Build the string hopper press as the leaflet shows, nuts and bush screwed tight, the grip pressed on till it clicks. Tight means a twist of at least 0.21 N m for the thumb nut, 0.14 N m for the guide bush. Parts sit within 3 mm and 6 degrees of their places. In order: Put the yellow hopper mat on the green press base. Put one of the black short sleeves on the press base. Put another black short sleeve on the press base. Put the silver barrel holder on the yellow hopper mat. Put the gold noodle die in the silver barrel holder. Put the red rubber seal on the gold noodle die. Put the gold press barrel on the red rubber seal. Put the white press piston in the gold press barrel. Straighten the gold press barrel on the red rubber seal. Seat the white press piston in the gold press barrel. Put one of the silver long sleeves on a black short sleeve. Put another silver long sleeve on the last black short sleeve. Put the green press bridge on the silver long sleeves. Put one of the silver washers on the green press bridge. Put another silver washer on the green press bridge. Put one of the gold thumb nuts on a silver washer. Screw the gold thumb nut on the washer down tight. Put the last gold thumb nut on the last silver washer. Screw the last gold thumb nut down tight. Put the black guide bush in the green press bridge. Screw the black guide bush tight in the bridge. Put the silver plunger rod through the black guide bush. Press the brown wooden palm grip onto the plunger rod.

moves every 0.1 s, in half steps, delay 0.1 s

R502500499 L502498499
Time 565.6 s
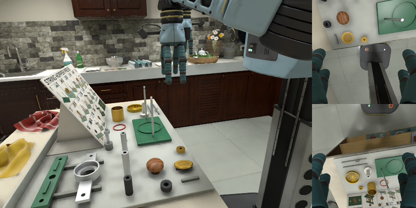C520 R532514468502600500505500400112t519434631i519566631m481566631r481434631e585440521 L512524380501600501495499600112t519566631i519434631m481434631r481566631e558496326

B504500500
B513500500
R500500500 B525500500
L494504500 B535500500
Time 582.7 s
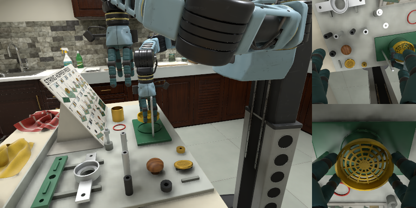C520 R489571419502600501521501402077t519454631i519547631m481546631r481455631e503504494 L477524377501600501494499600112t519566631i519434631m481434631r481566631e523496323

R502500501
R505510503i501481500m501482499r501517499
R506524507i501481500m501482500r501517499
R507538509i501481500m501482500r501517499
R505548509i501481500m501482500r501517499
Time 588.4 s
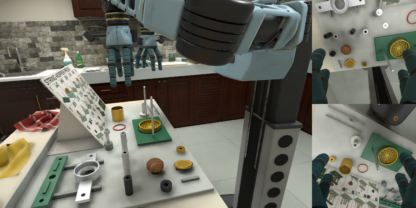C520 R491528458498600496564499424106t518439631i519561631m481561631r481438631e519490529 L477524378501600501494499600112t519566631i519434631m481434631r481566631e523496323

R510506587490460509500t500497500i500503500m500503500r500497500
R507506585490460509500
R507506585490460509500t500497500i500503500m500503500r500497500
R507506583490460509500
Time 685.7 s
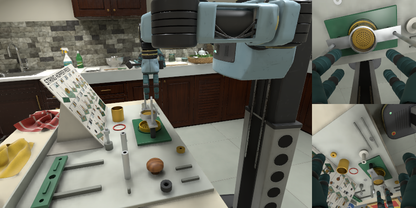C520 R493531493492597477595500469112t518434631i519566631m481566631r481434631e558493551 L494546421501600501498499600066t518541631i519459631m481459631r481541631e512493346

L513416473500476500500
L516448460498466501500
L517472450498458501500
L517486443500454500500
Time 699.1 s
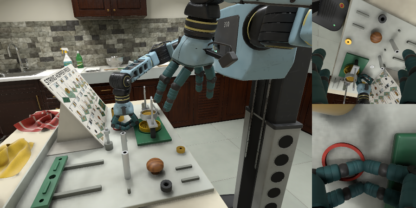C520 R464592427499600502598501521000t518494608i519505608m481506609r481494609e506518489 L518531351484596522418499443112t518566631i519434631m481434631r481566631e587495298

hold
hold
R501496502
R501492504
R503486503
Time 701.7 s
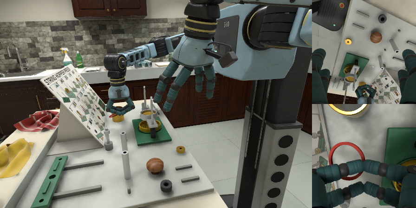C520 R461573426499600502598501521000t518494609i519505608m481506609r481493609e504510490 L518531351484596522418499443112t518566631i519434631m481434631r481566631e587495298

R507452490
R507450490
R510452491
R514456490
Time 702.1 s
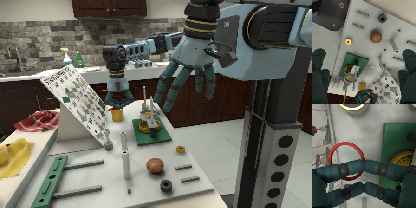C520 R462565424499600502598501521000t518494609i519505608m481506609r481493609e503506489 L518531351484596522418499443112t518566631i519434631m481434631r481566631e587495298

R520462490
R526470490
R533478493
R540486495
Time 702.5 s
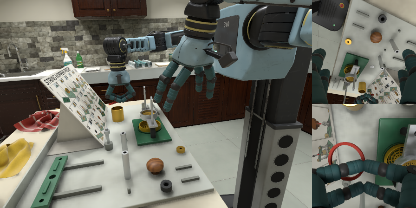C520 R465559422499600502598501521000t518494609i519505608m481506609r481493609e503504489 L518531351484596522418499443112t518566631i519434631m481434631r481566631e587495298

R546492495
R551494496
R551496496
R550496494
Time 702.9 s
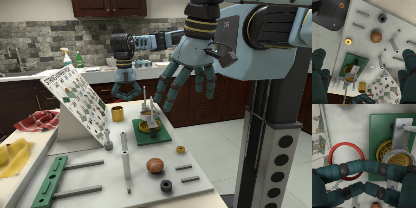C520 R472557421498600502598501521000t518494609i519505608m481506609r481493609e503503492 L518531351484596522418499443112t518566631i519434631m481434631r481566631e587495298

R552498494
R552498494
R552498494
R550498494
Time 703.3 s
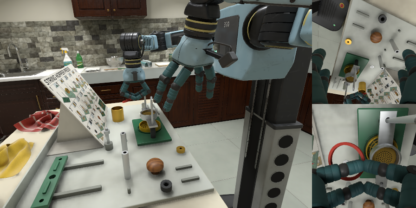C520 R480556419498600502598501521000t518494609i519505608m481506609r481493609e503504493 L518531351484596522418499443112t518566631i519434631m481434631r481566631e587495298

R553498496
R553498496
R553500496
R548504495
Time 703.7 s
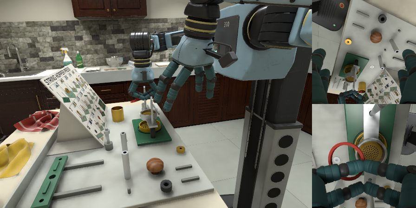C520 R488556418498600502598501521000t518494609i519505608m481506609r481493609e504504494 L518531351484596522418499443112t518566631i519434631m481434631r481566631e587495298

R542510494
R536514496
R526520497
R518522499
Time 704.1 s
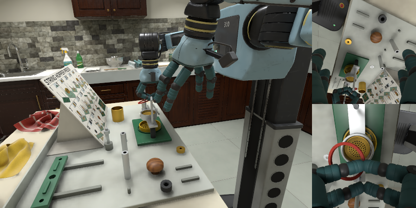C520 R496558417498600502598501521000t518494609i519505608m481506609r481493609e504506494 L518531351484596522418499443112t518566631i519434631m481434631r481566631e587495298

R508522500
R504518501
hold
hold
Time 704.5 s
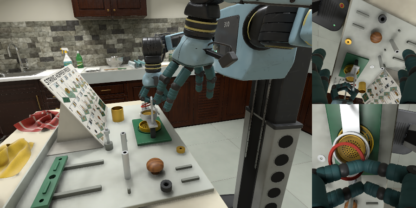C520 R498561417499600502598501521000t518494609i519505608m481506609r481493609e504507494 L518531351484596522418499443112t518566631i519434631m481434631r481566631e587495298

hold
hold
R501504504
R502508506
R504514507
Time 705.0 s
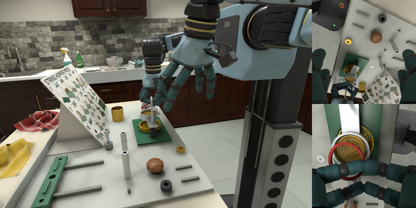C520 R498562417499600502598501521000t518494609i519505608m481506609r481493609e504508494 L518531351484596522418499443112t518566631i519434631m481434631r481566631e587495298

R505516509
R504518507
R504518505
R502514501
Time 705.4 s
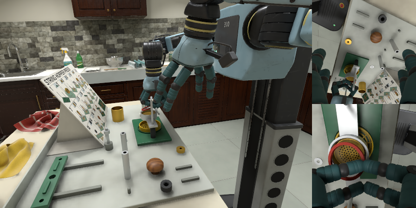C520 R498565418499600502598501521000t518494609i519505608m481506609r481493609e504509495 L518531351484596522418499443112t518566631i519434631m481434631r481566631e587495298

R502510501
hold
hold
hold
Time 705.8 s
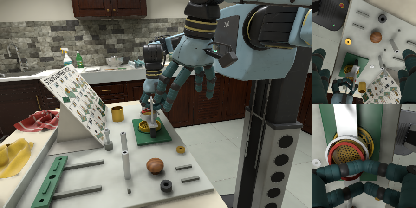C520 R498567418499600502598501521000t518494609i519505608m481506609r481493609e505510494 L518531351484596522418499443112t518566631i519434631m481434631r481566631e587495298

hold
R502502501
hold
R501504502
R501504504
R501506504
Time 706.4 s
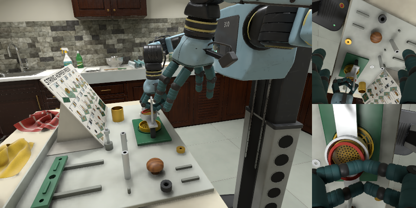C520 R498568418499600502598501521000t518494609i519505608m481506609r481493609e505510494 L518531351484596522418499443112t518566631i519434631m481434631r481566631e587495298

hold
R501504504
R501504504
R503504503
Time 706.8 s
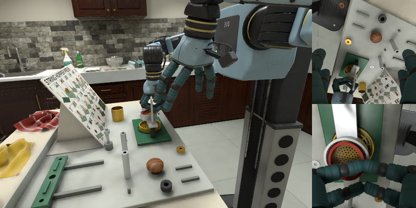C520 R498568418499600502598501521000t518494609i519505608m481506609r481493609e505510495 L518531351484596522418499443112t518566631i519434631m481434631r481566631e587495298

R502504501
R502506501
R502506501
R503506503
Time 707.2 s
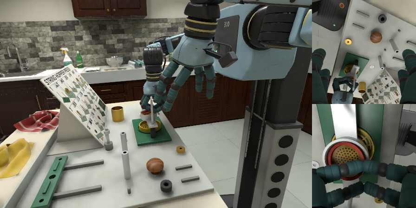C520 R498569418499600502598501521000t518494609i519505608m481506609r481493609e505511495 L518531351484596522418499443112t518566631i519434631m481434631r481566631e587495298

R503506503
hold
R501504502
R501504502
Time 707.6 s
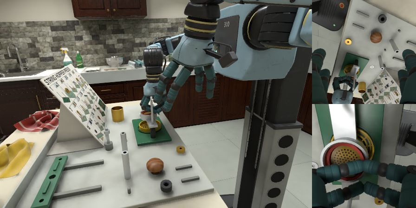C520 R498570418499600502598501521000t518494609i519505608m481506609r481493609e505511495 L518531351484596522418499443112t518566631i519434631m481434631r481566631e587495298

R501504502
hold
hold
hold
